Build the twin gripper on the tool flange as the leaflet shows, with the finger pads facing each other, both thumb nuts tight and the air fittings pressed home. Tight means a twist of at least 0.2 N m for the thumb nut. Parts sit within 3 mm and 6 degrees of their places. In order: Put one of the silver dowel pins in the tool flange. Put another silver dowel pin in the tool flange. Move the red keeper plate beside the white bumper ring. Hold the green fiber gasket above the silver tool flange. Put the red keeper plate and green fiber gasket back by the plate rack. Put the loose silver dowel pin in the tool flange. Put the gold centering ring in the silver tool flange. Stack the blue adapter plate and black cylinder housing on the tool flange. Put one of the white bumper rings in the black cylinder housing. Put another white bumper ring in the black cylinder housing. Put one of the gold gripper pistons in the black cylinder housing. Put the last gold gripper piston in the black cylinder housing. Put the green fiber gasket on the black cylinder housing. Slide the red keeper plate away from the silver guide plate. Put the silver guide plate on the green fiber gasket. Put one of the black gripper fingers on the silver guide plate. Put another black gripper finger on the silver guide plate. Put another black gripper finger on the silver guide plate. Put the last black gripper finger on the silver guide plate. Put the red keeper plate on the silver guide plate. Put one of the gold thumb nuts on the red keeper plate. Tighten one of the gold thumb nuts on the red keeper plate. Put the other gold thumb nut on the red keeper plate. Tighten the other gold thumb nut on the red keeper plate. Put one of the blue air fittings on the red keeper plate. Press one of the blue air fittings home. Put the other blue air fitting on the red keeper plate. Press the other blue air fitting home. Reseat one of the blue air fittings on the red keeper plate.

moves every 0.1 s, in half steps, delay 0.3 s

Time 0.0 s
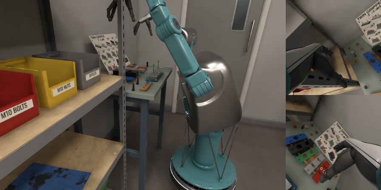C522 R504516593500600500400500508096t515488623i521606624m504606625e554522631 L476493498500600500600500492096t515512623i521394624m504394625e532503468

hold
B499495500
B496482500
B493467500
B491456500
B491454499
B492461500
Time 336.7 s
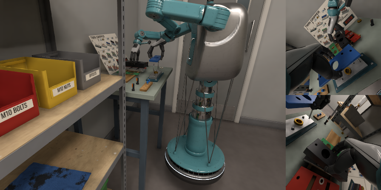C522 R489568597499600501460500408051t516514625i524579625m507579626e558522656 L527552564500600500596500471051t515486624i521421625m504420625e518479496

L503506501497498499500
L503508501496498497500
L503508501
L502508499497500499500
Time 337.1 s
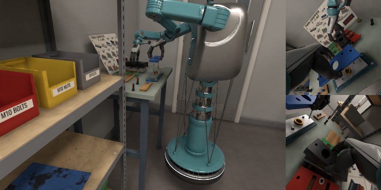C522 R489568597499600501460500408051t516514625i524579625m507579626e558522656 L527553564500600500596500471051t515486624i521421625m504420625e518480496

L502506499497500499500
L503504501
hold
hold
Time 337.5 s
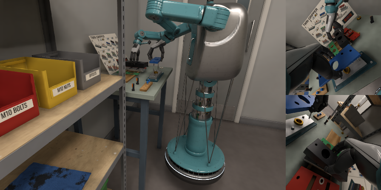C522 R489568597499600501460500408051t516514625i524579625m507579626e558522656 L528555564502600497596498472051t515486624i521421625m504420625e518481497

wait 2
L499498498
Rt500521496 L499500498
L502502499
L502504499
L500506500
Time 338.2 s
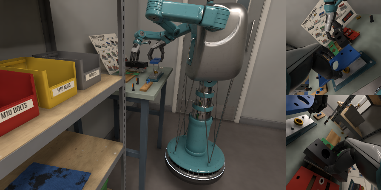C522 R489568597499600501460500408051t516514625i524579625m507579626e558522656 L528556564502600497596497472051t515486624i521421625m504420625e518482498

L500508500
L502508499
L502508499
L502510499
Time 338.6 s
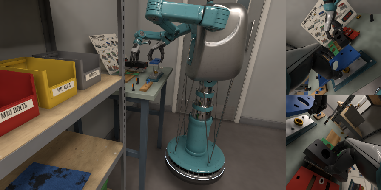C522 R489568597499600501460500408050t515514625i524579625m507579626e558522656 L528557564502600497596497472051t515486624i521421625m504420625e518482498

L502510499
hold
hold
hold
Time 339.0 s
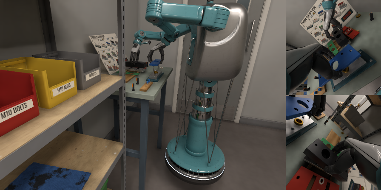C522 R489568597499600501460500408050t515514625i524579625m507579626e558522656 L528560564502600497596497472051t515486624i521421625m504420625e518484498

hold
hold
hold
L500496500
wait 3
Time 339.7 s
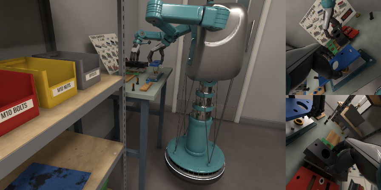C522 R489568597499600501460500408050t515514625i524579625m507579626e558522656 L528560564502600497596497472051t515486624i521421625m504420625e518485498

L503506501
Rt502521496m499489497 L503514501
L503520501m501508498
L500524500e502512508
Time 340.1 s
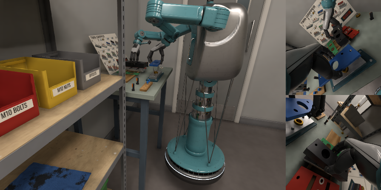C522 R489568597499600501460500408050t515514625i524579625m507579626e558522656 L528561564502600497596497472051t515486624i521421625m504420625e518485498

L500528500
L500526500
L502526499
L503524501e502530499
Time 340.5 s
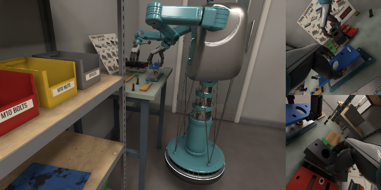C522 R489568597499600501460500408050t516514625i524579625m506579626e558522656 L528565564502600497596497472051t515487624i521421625m504421625e518487499

L503522501
L502518499e502530495
L500510500
hold
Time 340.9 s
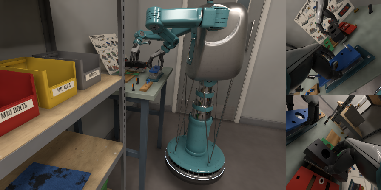C522 R489568597499600501460500408050t516514625i524579625m506579626e559521655 L528572564502600497596497472051t515487624i521421625m505421625e518494500

hold
hold
L502500499
L502502499
L502504499e502512499
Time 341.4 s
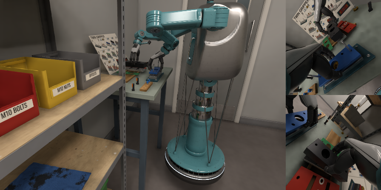C522 R489568597499600501460500408050t516514625i524579625m506579626e559521655 L528573564502600497596497472051t515487624i521421625m505421625e518496499

L500506500
L502506499e504522494
L502504499
L502504499
